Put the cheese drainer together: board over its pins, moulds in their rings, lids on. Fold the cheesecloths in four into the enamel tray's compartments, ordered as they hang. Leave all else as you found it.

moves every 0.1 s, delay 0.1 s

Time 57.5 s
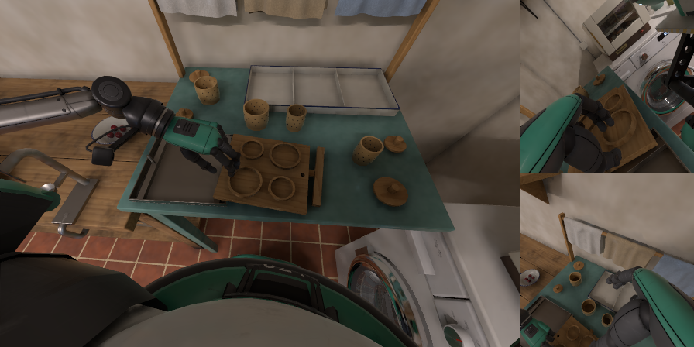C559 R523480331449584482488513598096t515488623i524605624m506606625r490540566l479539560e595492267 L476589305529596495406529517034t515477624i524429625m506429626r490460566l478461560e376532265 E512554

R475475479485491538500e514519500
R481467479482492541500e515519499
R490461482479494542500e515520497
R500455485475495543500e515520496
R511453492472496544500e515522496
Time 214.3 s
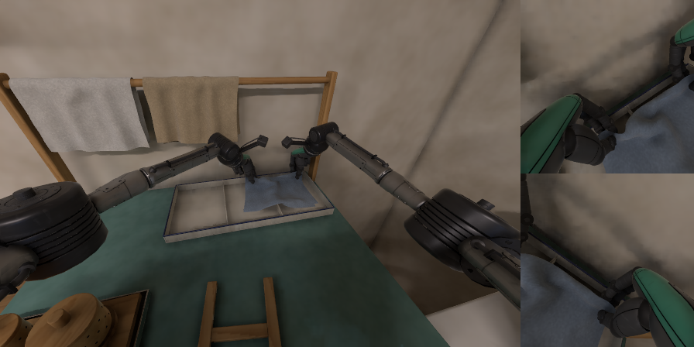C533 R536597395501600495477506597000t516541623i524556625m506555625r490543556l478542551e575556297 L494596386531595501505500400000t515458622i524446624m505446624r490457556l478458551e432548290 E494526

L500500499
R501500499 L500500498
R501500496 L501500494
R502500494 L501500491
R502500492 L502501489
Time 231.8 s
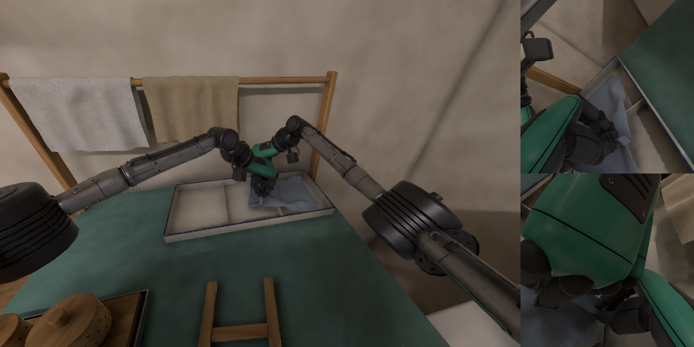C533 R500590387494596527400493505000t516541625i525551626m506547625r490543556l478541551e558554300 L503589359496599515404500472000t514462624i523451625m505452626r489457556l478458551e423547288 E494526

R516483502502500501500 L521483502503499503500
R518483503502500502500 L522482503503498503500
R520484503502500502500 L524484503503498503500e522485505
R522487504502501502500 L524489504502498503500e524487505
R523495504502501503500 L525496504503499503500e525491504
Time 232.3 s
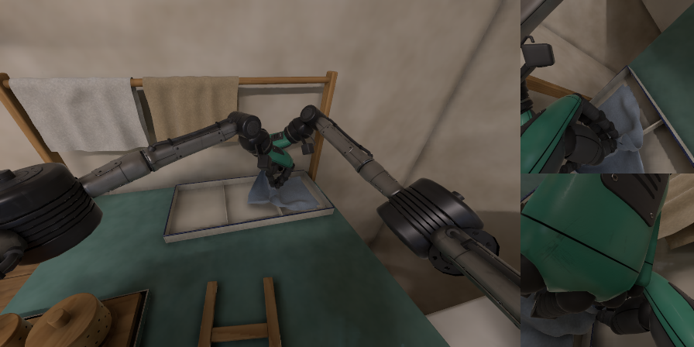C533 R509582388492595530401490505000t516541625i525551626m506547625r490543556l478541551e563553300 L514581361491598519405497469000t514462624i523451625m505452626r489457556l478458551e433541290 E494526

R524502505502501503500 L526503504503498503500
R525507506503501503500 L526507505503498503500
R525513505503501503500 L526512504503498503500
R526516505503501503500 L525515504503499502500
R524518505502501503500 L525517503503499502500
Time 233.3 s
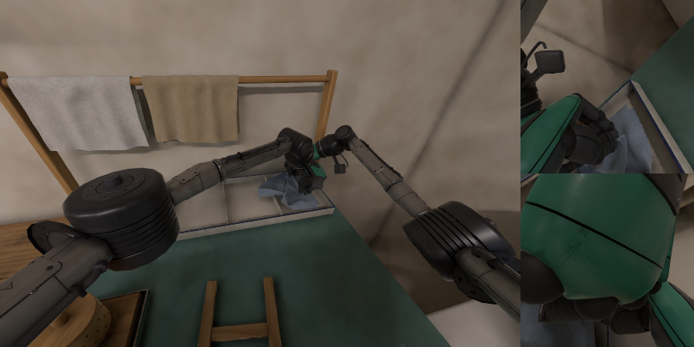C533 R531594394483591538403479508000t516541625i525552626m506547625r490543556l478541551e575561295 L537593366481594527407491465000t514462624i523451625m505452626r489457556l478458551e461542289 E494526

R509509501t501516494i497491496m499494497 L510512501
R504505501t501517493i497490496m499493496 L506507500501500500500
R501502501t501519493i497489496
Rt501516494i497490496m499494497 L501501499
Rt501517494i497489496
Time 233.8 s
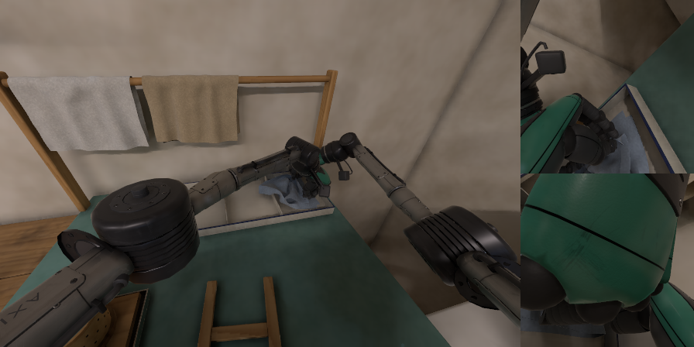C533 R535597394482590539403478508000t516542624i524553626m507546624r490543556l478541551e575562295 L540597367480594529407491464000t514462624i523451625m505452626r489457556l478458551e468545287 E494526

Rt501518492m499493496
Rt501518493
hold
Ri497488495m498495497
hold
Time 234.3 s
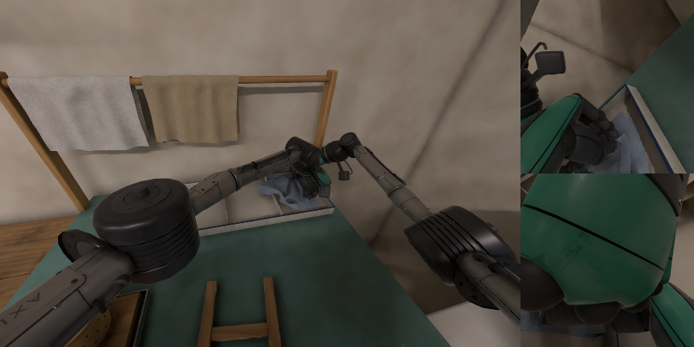C533 R535597394482590539403478508000t517543625i524553627m507544624r490543556l478541551e576562295 L540597367480594529407491464000t514462624i523451625m505452626r489457556l478458551e468545287 E494526

hold
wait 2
Lt503486495i499504498m500506496r500500501l500500501
Lt502499498i501493500m502493499r500501504l501502503
Lt501512500i501481502m502482500r501502508l501503505
Rt500514494i496489496m501497498r500500499 Lt501516501i501480501m501478500r500501505l501502505
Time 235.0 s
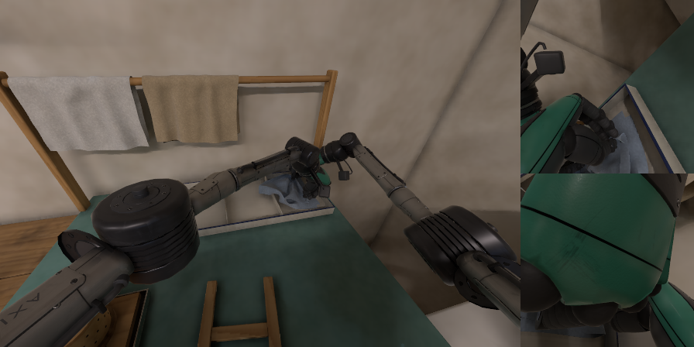C533 R535597394482590539403478508000t516544624i526553626m505543623r490543556l478541551e575562295 L540597366480594529407491464000t515461623i523448625m506448625r490458558l478459553e468545287 E494526

Rt500509496i497492497m501499499 L500499500t500516501i500483500m500480500
Rt499507497m501500500 Li500493499m500490499r500500502l500500502
Rr500500501 Lt500503500m500497500l500500502
Lm500501500r500500502
L501499500r500500502l501500502
L502498500
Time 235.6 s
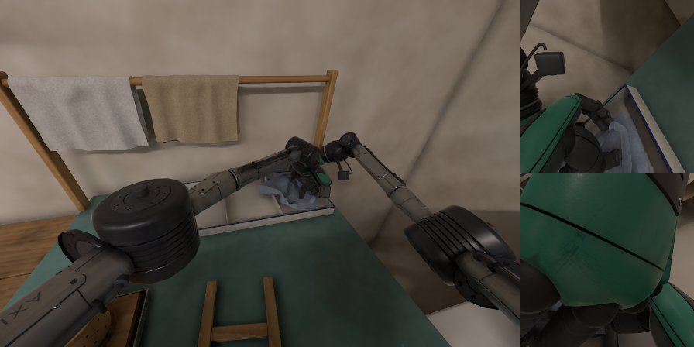C533 R535597394482590539403478508000t516543624i525553626m506544623r490543556l478541551e575562295 L541597366480594529407491464035t515478624i524429625m506427625r490459564l478461558e468545287 E494526

L504496499
L504493498l500500501
L503488497
L500483496
L495480496
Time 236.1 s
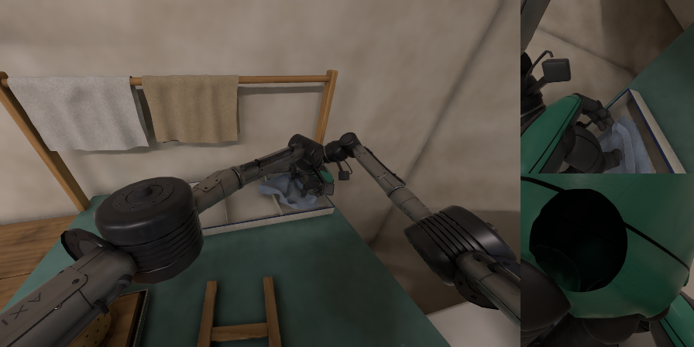C533 R535597394482590539403478508000t516543624i525553626m506544623r490543557l478541551e575562295 L542596366480594529407491464035t515478624i524429625m506428625r490459566l479461559e469544287 E494526

L489480496499500499500e480488506
L481484497498501498500
L471489498497501498500
L463496500496502497500
L460498501495502497500
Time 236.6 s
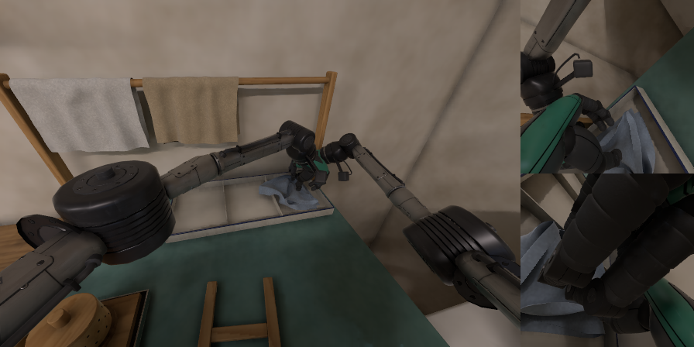C533 R535598395482590539403478508000t516543624i525553626m506544623r490543557l478541551e575562295 L537587365482594528407492465035t515478624i524429625m506428625r490459566l479461560e457540290 E494526

L459500502495502496500
L458499502495502496500e463504500
L457499502496502496500e464504498
L458499501496502497500e467504497
L459499501495502497500e471506496
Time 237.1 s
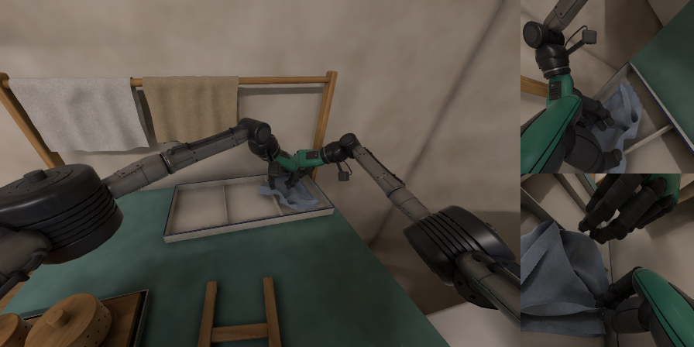C533 R535598394482590539403478508000t516543624i525553626m506544623r490543557l478541551e575562295 L517586365489597521405496469035t515478624i524429625m506428625r490459566l479461560e438542291 E494526

L460499502495503497500e474506495
Re503498500 L463498502496502497500e478504495
L470499502497502497500e484503495
L480499500497501498500
L489499500
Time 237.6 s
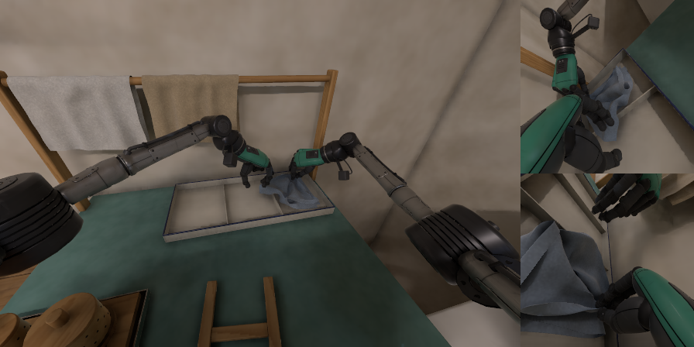C533 R535597394482590539403478508000t516543624i525553626m506544623r490543557l478541551e576562295 L496586366495599515404499473035t515478624i524429625m506428625r490459566l479461560e425545288 E494526

hold
hold
hold
hold
L501500501
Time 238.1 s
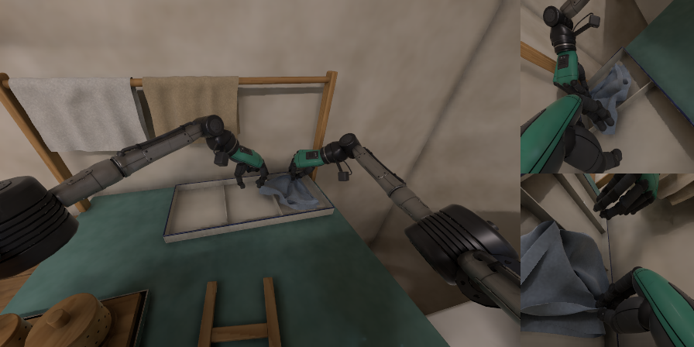C533 R535598394482590539403478508000t516543624i525553626m506544623r490543557l478541551e576562295 L493586366496599513404500473035t515478624i524429625m506428625r490459566l479461560e424545288 E494526

L503501502501499500500
L507502506502496501500
L510503511503492501500
L514505516504490501500
L515507518505489502500
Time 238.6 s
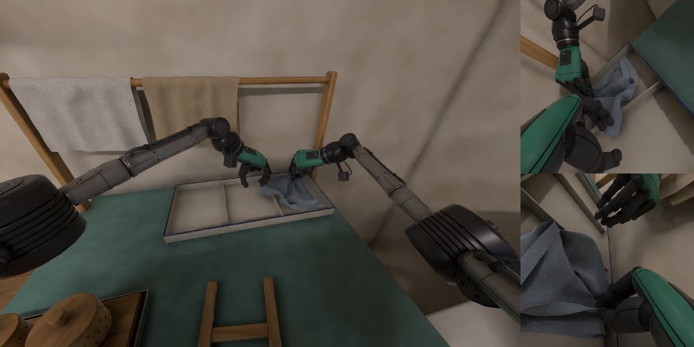C533 R535598394482590539403478508000t516543624i525553626m506544623r490543557l478541551e576562295 L496587369494599515406500466035t515478624i524429625m506428625r490459566l479461560e426545289 E494526

L514509516505490502500
L511509513504493501500
L506511508502496500500
L503511505
L502510503
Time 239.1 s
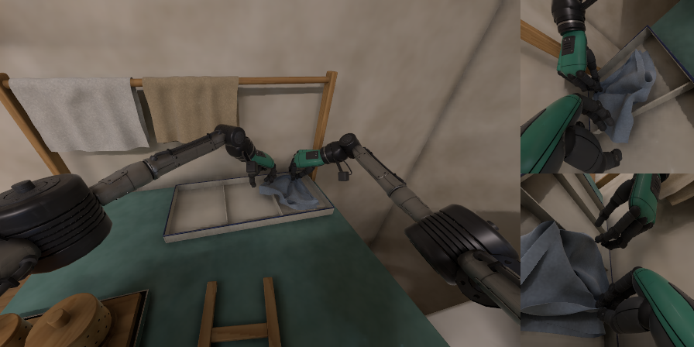C533 R535598394482590539403478508000t516543624i525553626m506544623r490543557l478541551e576562295 L501592376490598519411500455035t515478624i524429625m506428625r490459566l479461560e434545290 E494526

L502509502
L502506501
hold
L500500500
hold
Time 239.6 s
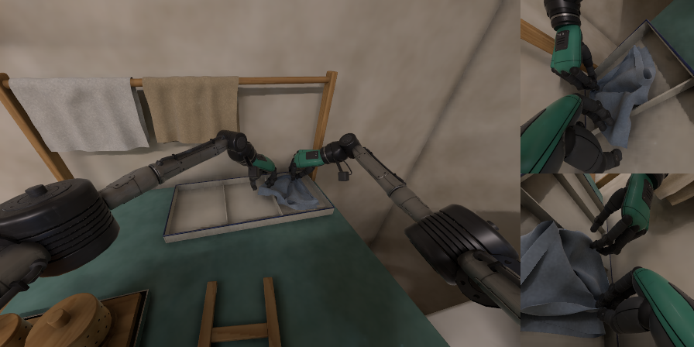C533 R535598394482590539403478508000t516543624i525553626m506544623r490543557l478541551e576562295 L502595377490598520411500455035t515478624i524429625m506428625r490459566l479461560e436547290 E494526

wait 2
L500500500
hold
L500501500
L500501500
L500501500
L500501500
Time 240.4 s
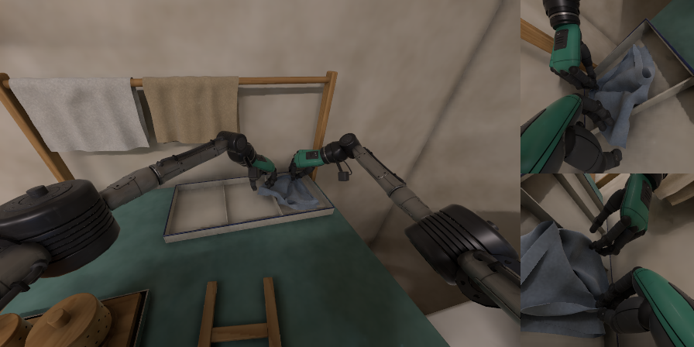C533 R535598394482590539403478508000t516543624i525553626m506544623r490543557l478541551e576562295 L502596377490598520411500455035t515478624i524429625m506428625r490459566l479461560e437548290 E494526

hold
hold
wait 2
L499500500501501499500
L499500500503503497500
L498501500505504495500
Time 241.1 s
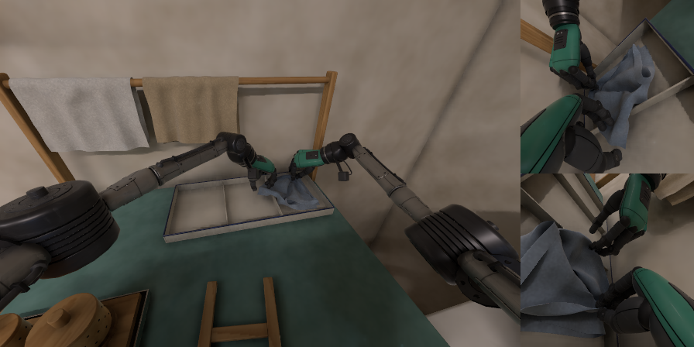C533 R535598394482590539403478508000t516543624i525553626m506544623r490543557l478541551e576562295 L502596377491597520411501455035t515478624i524429625m506428625r490459566l479461560e436548290 E494526

L497501500506506493500
L496502500507507492500
L497502500508507492500
L499502499508507492500
L499502500507507492500
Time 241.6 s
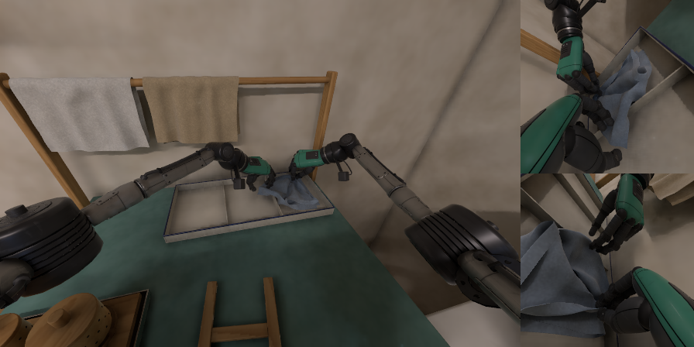C533 R535598394482590539403478508000t516543624i525553626m506544623r490543557l478541551e576562295 L501597378506594532407517466035t515478624i524429625m506428625r490459566l479461560e429554288 E494526

L499501500505506493500
L498501500503504496500
L499500500502502498500
hold
hold
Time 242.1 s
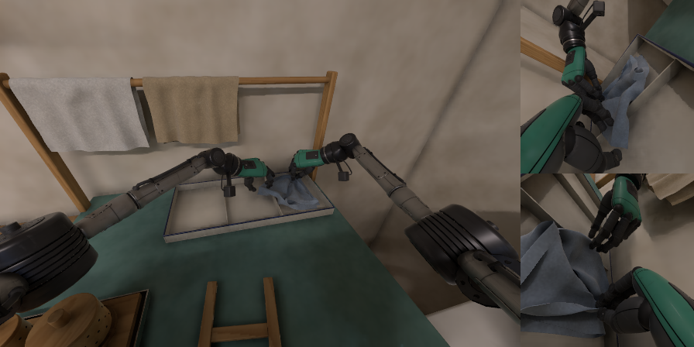C533 R535598394482590539403478508000t516543624i525553626m506544623r490543557l478541551e576562295 L501598378516591538407527475035t515478624i524429625m506428625r490459566l479461560e426559286 E494526

L500500500
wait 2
Le497494501
Le495486503
Le494480504
Le496478503
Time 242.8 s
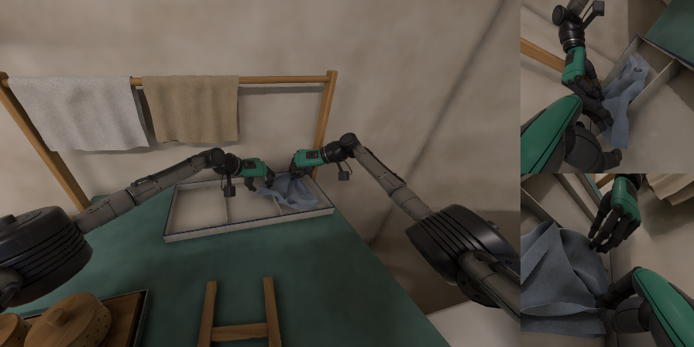C533 R535597394482590539403478508000t516543624i525553626m506544623r490543557l478541551e576562295 L501597378516591538407527475035t515478624i524429625m506428625r490459566l479461560e425556286 E494526

Le498478503
Le500478503
Le501479503
Le502480502
Le503483502
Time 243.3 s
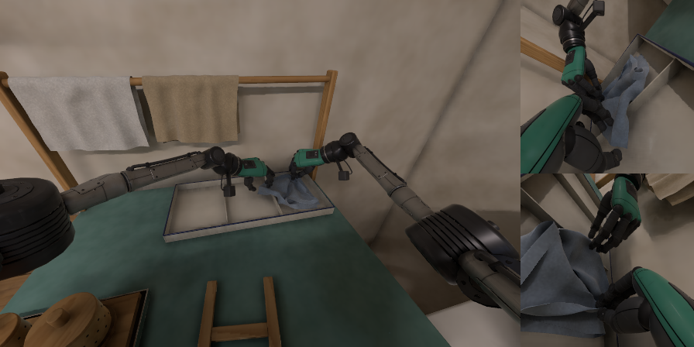C533 R535597394482590539403478508000t516543624i525553626m506544623r490543557l478541551e576562295 L501597378516591538407527475035t515478624i524429625m506428625r490459566l479461560e424545288 E494526

hold
hold
hold
L500500500500500499500
L500500501500500498500
L498501503501500496500
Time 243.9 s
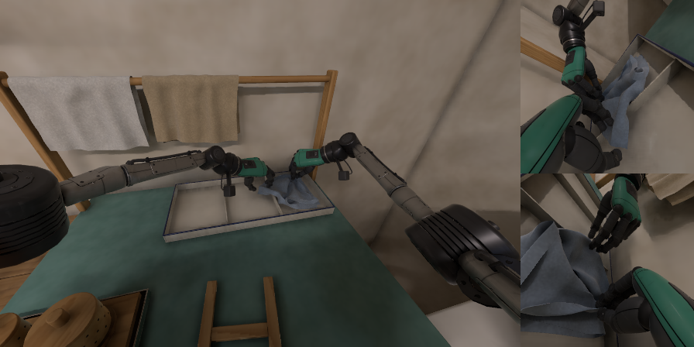C533 R535597394482590539403478508000t516543624i525553626m506544623r490543557l478541551e576562295 L501597378516591538407527475035t515478624i524429625m506428625r490459566l479461560e425541289 E494526

L497501506501500493500
L497503508501501491500
L498503508501501490500
L501502506501501492500
L505501505500500495500
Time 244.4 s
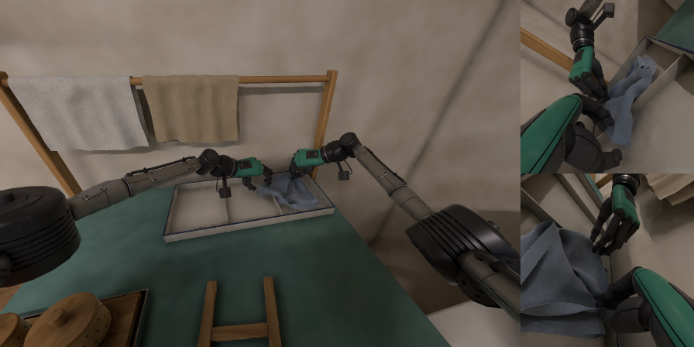C533 R535597394482590539403478508000t516543624i525553626m506544623r490543557l478541551e576562295 L501598381527588539411538476035t515478624i524429625m506428625r490459566l479461560e425550288 E494526

L508500503
L510500502500500499500
L510500502
L510500503
L509500502
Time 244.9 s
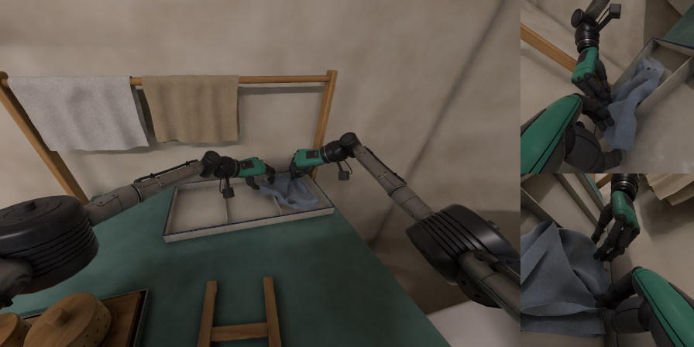C533 R535597394482590539403478508000t516543624i525553626m506544623r490543557l478541551e576562295 L504598383532587539413543476035t515478624i524429625m506428625r490459566l479461560e430553288 E494526

L507500502
L505500501
hold
L501500500
hold
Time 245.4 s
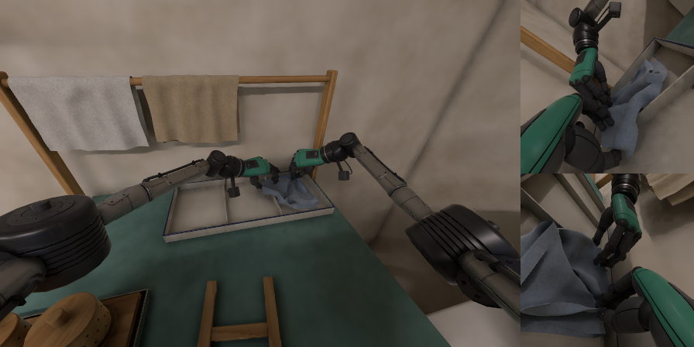C533 R535597394482590539403478508000t516543624i525553626m506544623r490543557l478541551e576562295 L507598384532587539413542476035t515478624i524429625m506428625r490459566l479461560e433553289 E494526

hold
L501499500t500495500i500504500m500505500
hold
Lt500495500i500504500
Lt500496500i500504500m500505500
Lt500496500i500504500
L500499499t500496500i500504500m500505500
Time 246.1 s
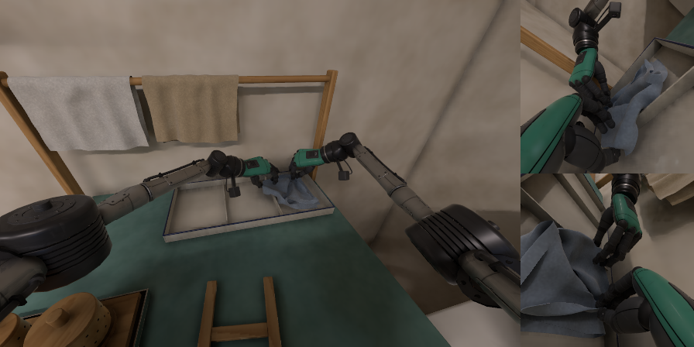C533 R535597394482590539403478508000t516543624i525553626m506544623r490543557l478541551e576562295 L508598384532587539413542476024t515472624i524433625m506434625r490459566l479461560e433553289 E494526

L499498499t500496500i500505500m500505500
L498497500t500496500i500505500m500505500
L498497500t500496500i500505500m500505500
L498496500t500496500i500505500m500505500
L498496499t500495500i500505500m500505500
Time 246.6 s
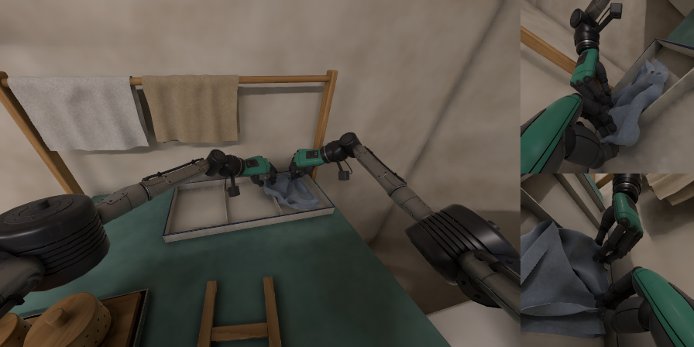C533 R535597394482590539403478508000t516543624i525553626m506544623r490543557l478541551e576562295 L507598384532586539413543476011t515466624i524441625m506441625r490459566l479461560e433553289 E494526

L497496499t500495500i500505500m500505500
L498497499t500495500i500505500m500505500
Lt500495500i500505500m500506500
Lt500495500i500506500m500506500
Lt500494500i499506499m500507499
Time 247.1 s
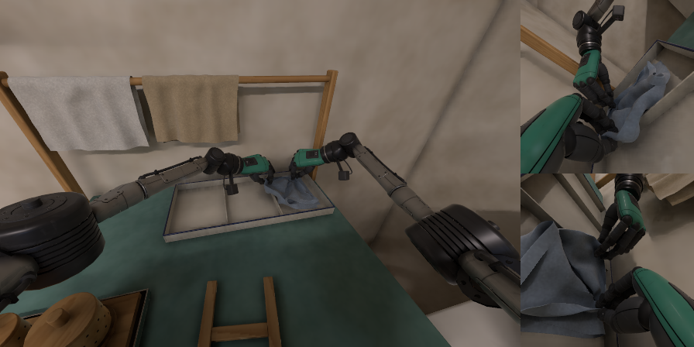C533 R535597394482590539403478508000t517543624i525553626m506544623r490543557l478541551e576562295 L507596383532586539413543476000t515461625i524447626m507447626r490459566l479461560e431552289 E494526

Lt500493499
Lt500494498m499506497
Lt501487496i498507498m498508496r500500499l500500498
Lt501482493i497509496m498511494r500500497l501500497
Lt502481493m499511494
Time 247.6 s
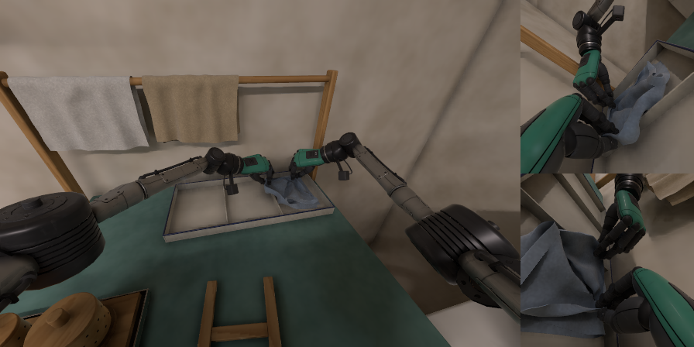C533 R535597394482590539403478508000t517543624i525554626m506544624r490543557l478541551e576562295 L507596383532586539413543476000t515461626i525450626m507449628r490459566l479461559e431552289 E494526

Li497508497r500500497l501499497
Lr500500497
Ll501500498
Lt502481493r500500497l500500498
Ll500500498
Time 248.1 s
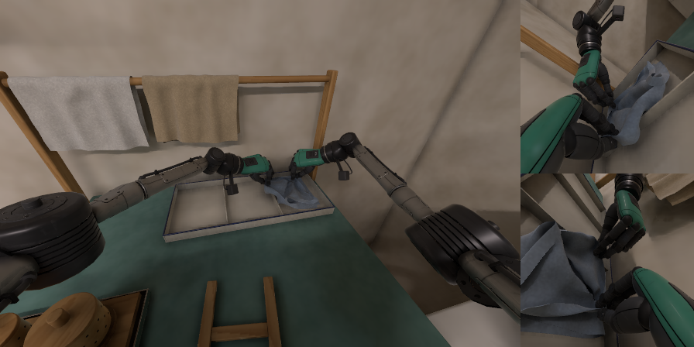C533 R535597394482590539403478508000t517543624i525553626m506544624r490543557l478541551e576562295 L507596383532586539413543476000t515460625i524452625m508451627r490459561l479460555e431552289 E494526

Lr500499497l500500498
Lr500499497l500499498
hold
L500499500r499499498
L500498499500500501500l500499499
L503495498500500502500r499499499
L505492497500500503500r500499499l500499499
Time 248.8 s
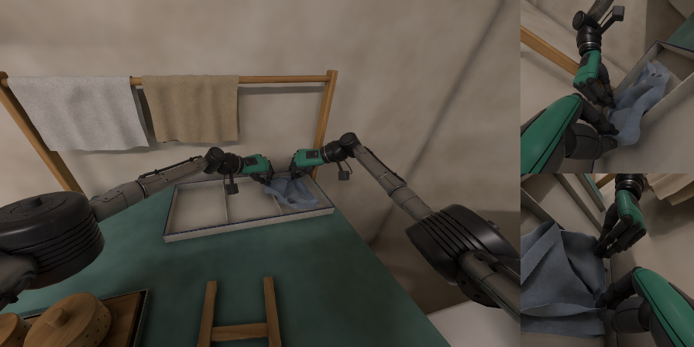C533 R535597394482590539403478508000t517543624i525553626m506544624r490543557l478541551e576562295 L507596383531587539412542476000t515460625i524452625m508451627r490458556l478459551e431552289 E494526

L508487496499500505500
L511484494499500507500
L515483491499499508500
L517486490499499509500
L519489489498500509500
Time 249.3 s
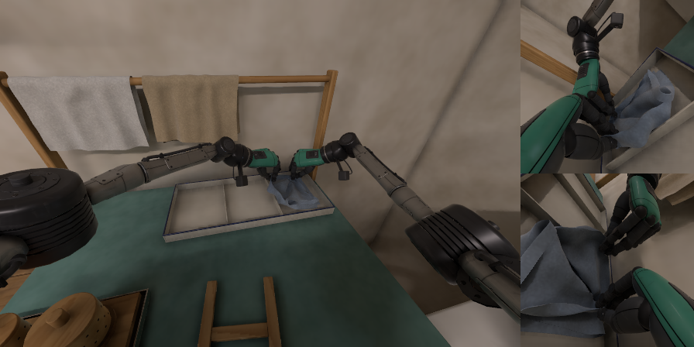C533 R535597394482590539403478508000t517543624i525553626m506544624r490543557l478541551e576562295 L512589380521590538409532475000t515460625i524451625m508451627r490457556l478458551e432543290 E494526

L522491488498500509500
L523494487498500508500
L524495486499499508500
L523499487499499508500
L523501488499499508500
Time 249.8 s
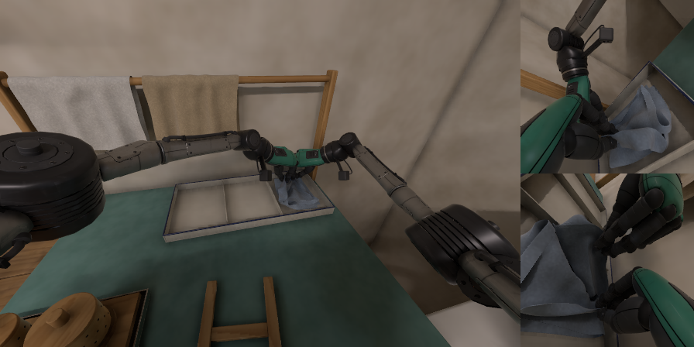C533 R535597394482590539403478508000t517543624i525553626m506544624r490543557l478541551e576562295 L522586374508593536405518474000t515460625i524451625m508451627r490457556l478458551e440532291 E494526

L521506489499499508500
L521509489499499507500
L521512488499498507500e522501498
L520513488499498507500e521505498
L520513488499498506500e521507498
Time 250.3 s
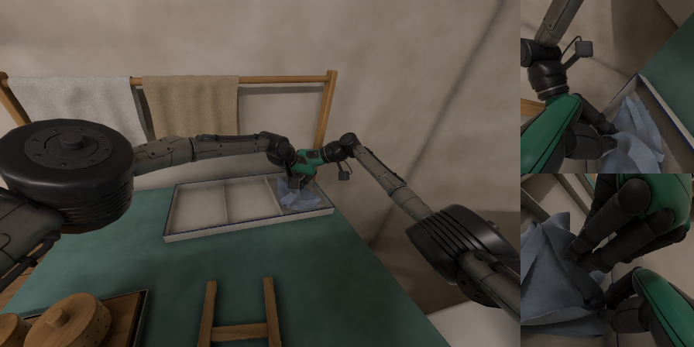C533 R535598394482590539403478508000t517543624i525553626m506544624r490543557l478541551e576562295 L532591369495594534404505471000t514460625i524451625m508451627r490457556l478458551e452529290 E494526

L518512489499498505500e520509499
Rt499509497m499499499 L515509491499498504500e516508498
Rt500511496i497491497m499498499r500500499 L511506493499499503500e512506498
Rt500513495m499497498 L508504494499500502500e507505499
Rt500515494i496490496m500496498 Le503504500
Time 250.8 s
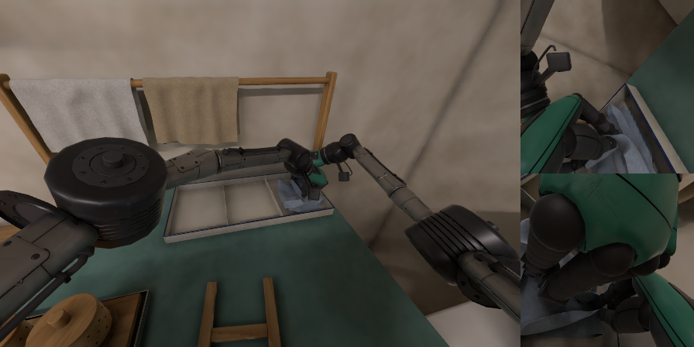C533 R535598394482591538403478507000t516543624i526553626m505543623r490543556l478541551e576562295 L539596366486594532405497469000t514460625i524451625m508451627r490457556l478458551e460533289 E494526

Rt501516494i495489496 L503501496
Rt501517493m500496498
hold
hold
hold
R500500500500500500500 L500500500500500500500
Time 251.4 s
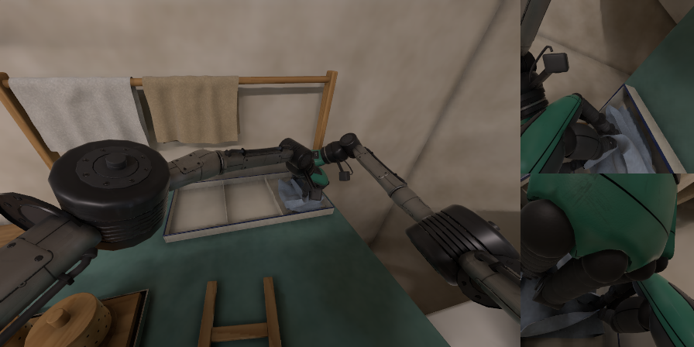C533 R535598394482591538403478507000t516543624i525552626m506543623r490543556l478541551e576562295 L539596365486593533405496469000t514460625i524451625m508451627r490457556l478458551e461534289 E494526

hold
hold
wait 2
R500500500500500500500 L500500500500500500500
hold
hold
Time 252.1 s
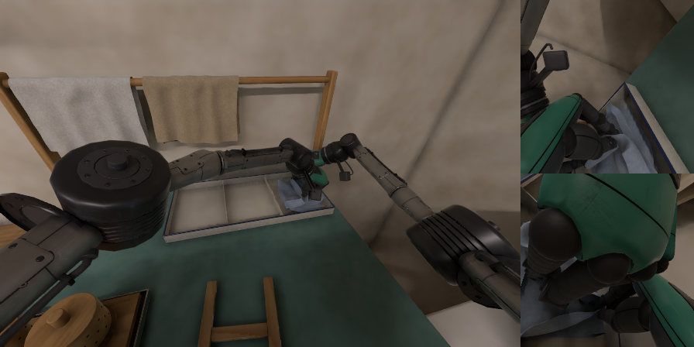C533 R535598393482591538403478507000t516543624i525552626m506543623r490543556l478541551e576562295 L539596366485593533405496468000t514460625i524451625m508451627r490457556l478458551e461534289 E494526

hold
L500500500500500500500
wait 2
L500499499
hold
Rt500515494i497491496m499498498 Lt503484494i498506497m497508495r500500501l500500501
Rt500504497i499501499m501507500r500499504l501499503 Lt502494497i499498500m498499498r500501502l501502502
Rt499490500i499509499m501517502l501498507 Lt502507499i501487501m500487499r500502507l500501504
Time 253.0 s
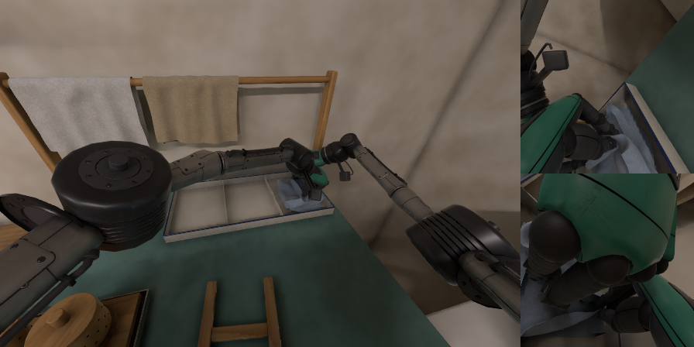C533 R535598393482591538403478507000t516544624i525553626m506543623r490543556l478541551e576562295 L539596366485593534405496468000t513460625i524452625m507451626r490457556l478458551e462534289 E494526

Rt499483501i500511499m501519503r500498506l500499505 Lt502512500i500486501m500483500r500503507l501502505
R500500500t498480502i499512499m500517503r500499503l500499503 Lt502514500i500482500m500484500r500501507
Rt499488501m500511502l500500502 Lt500509500i499489499m499492500r500500504l500500502
Rt500496500i499503500m500506500r500500502 Li500495500m499498500r500500502l500500502
Rl500500502 Lr500500501
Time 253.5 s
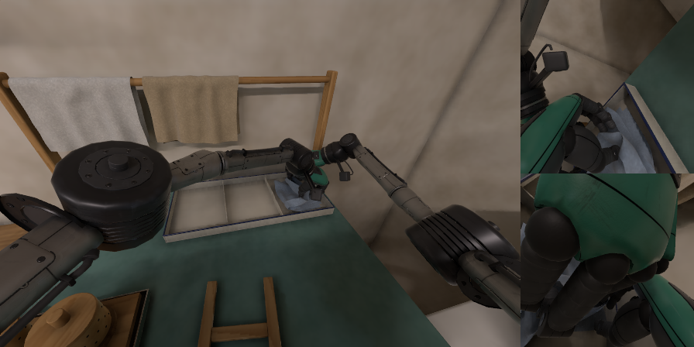C533 R535598394482591538403478507024t515526625i524567625m506564625r490541562l478539557e576562295 L539596366485593533405496469025t515473624i523433626m506433625r490460565l478460557e462534289 E494526

Rt500501500i500499500r500500502 Li500501500m500501500r500500501
Rr500500502 Ll500500502
R500499500l501500501 L500500498
R499498502501501500500r500500502 L502499495499500499500t500499500l501500501
R498498503 L503499495498500499500
R499497502 L503498497e501506500
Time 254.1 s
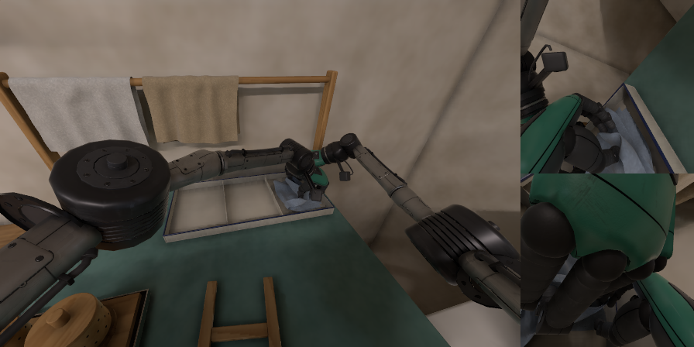C533 R535598394482591538403478507024t515527625i524566625m507567625r490541565l479539560e576562295 L539596365485593533405496468025t515473624i523434625m506434625r490460566l478461559e461534289 E494526

R500496501 L503497500e502508500
R501493500 L502494502e502506500
R502491499500501500500 L502491501500501499500e500503501
R503484499 L502486499e495499501
R503482498 L499483496500500498500e490498502
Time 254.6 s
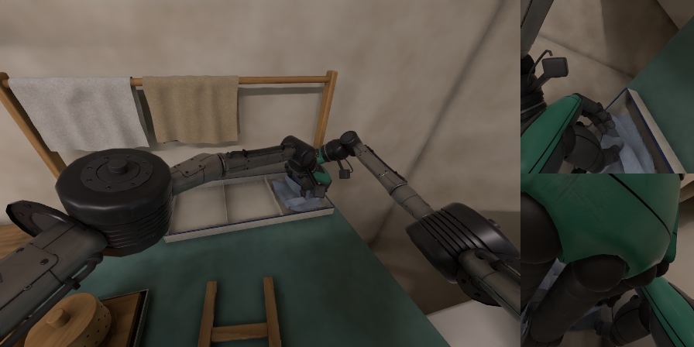C533 R535595394483590539403478508024t515527625i524566625m507567625r490541566l479539560e576561295 L541594365487594532405497469024t515472624i523434625m506434625r490460566l479460559e461536289 E494526

R502481497500502499500 L495481495499499497500e485498503
R503481497500503499500 L488480494498498497500e476498504
R503487494499505500500 L478485492497496497500e466503505
R502489494498506500500 L470487491497494496500e457504503
R502489495498508500500 L464488491496493495500
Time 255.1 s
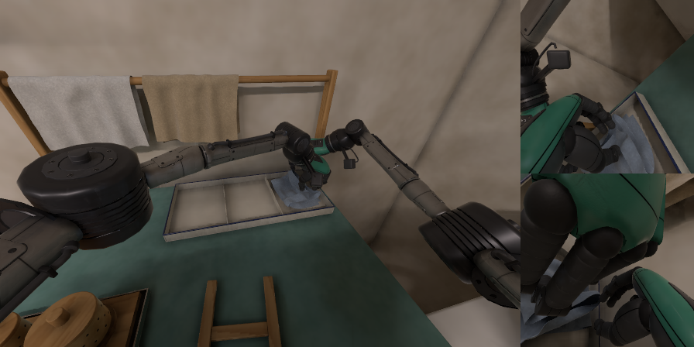C533 R537586393485591539403479512024t515527625i524566625m507567625r490541566l479539560e581560294 L536585362490595529406500467024t515472624i523434625m506434625r490460566l479460559e452535291 E494526

R501490493498508501500 L461491489495493495500
R502492492498509501500 L460493488495492495500
R501490493498509501500 L461492489495492495500
R501491494498508501500 L462492489494492495500e459495490
R501492494498507501500 L464493490494493495500
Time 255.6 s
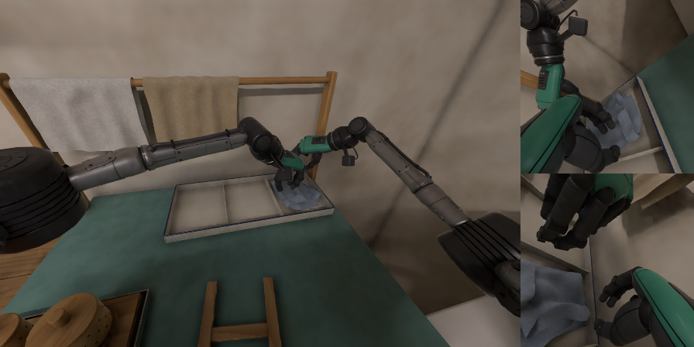C533 R538582390490592538406479527024t515527625i524566625m507567625r490541566l479539560e587562290 L518581357495597522411506454024t515472624i523434625m506434625r490460566l479460559e428536290 E494526

R501493495499506500500 L470494491495494496500
R501494496499505500500 L479494493497496498500
R501497497 L488497496498498499500
L495498499
R501500500500501500500
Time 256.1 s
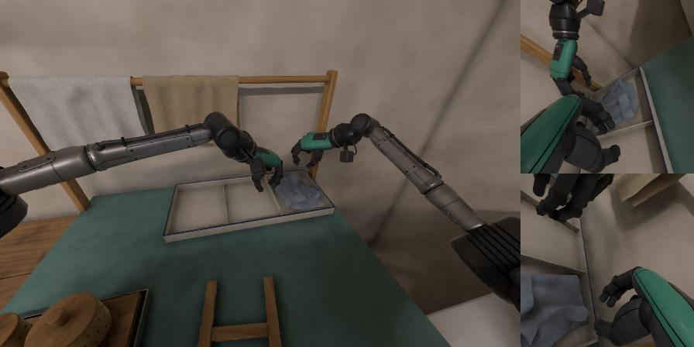C533 R538579387493593537409479537024t515527625i524566625m507567625r490541566l479539560e591561288 L505578353500599516416508446024t515472624i523434625m506434625r490460566l479460559e415535285 E494526

R500500500
R500499499500500500500
hold
R500499500
hold
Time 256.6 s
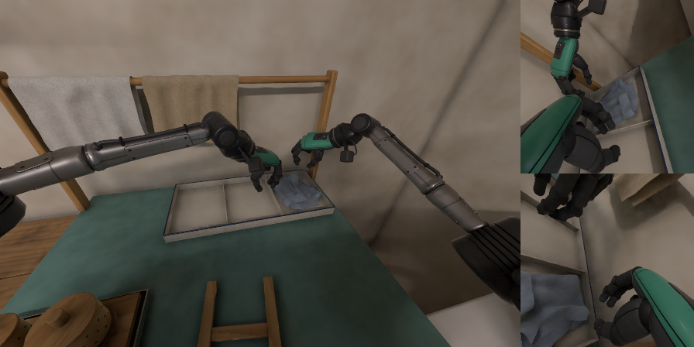C533 R538579387493593537410479537024t515527625i524566625m507567625r490541566l479539560e591562288 L504578353500599515416508446024t515472624i523434625m506434625r490460566l479460559e415535285 E494526

Rt512505500i501511501m500504502r500499501 L500500500
Rt537522493i502531500m500516504r500499513l500499503
Rt550541478i503557488m500551500r497522546l497505525
Rt540555462i502562474m498575481r493573549l488535544
Rt507558455m498562478r492603516l484574530
